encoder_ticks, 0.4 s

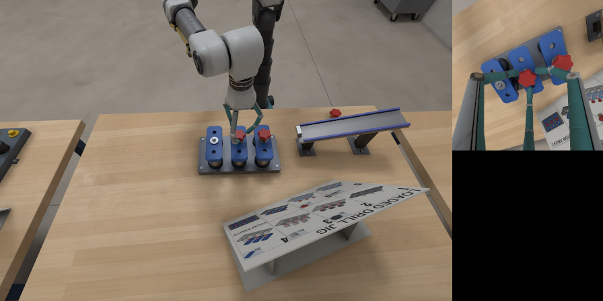R joints 83 43 -80 52 -97 91 167, 674 -358 140, 0 0 -100, 93 37 0, 45, tips 0 -30 199, 27 9 198, -21 19 199. Torso joints 427. Base. Camera 1067 -494 679, -53 12 -84, 26 96 -3
2995,2536,1141,2641,939,3083,3944,45,0,-30,199,27,9,198,-21,19,199,427,0,0,2048

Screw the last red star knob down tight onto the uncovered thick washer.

3021,2534,1144,2690,940,3114,3975,90,0,-52,199,45,26,199,-44,26,200,427,0,0,2048
